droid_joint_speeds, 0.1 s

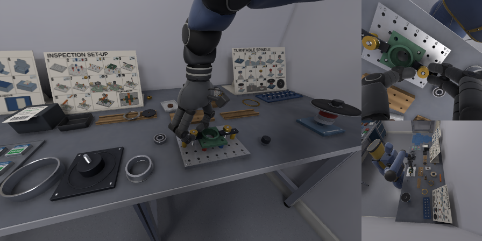R joints 138 33 -93 136 -74 44 71, 439 -67 61, 0 0 -100, -61 80 0, 25, tips 0 -25 159, 15 23 160, -15 23 160. Torso joints 283. Base. Head -3 34. Camera 142 -9 317, 83 -4 -56, -5 -100 0

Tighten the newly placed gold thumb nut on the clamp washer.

[0.06, 0.03, -0.10, 0.02, 0.12, -0.03, -1.81, 0.84, 0.000, 0.000, 0.000, 0.000, 0.000, 0.000, 0.000, 0.000, 0.000, 0.012, 0.000, 0.000, 0.00, 0.00, 0.00]
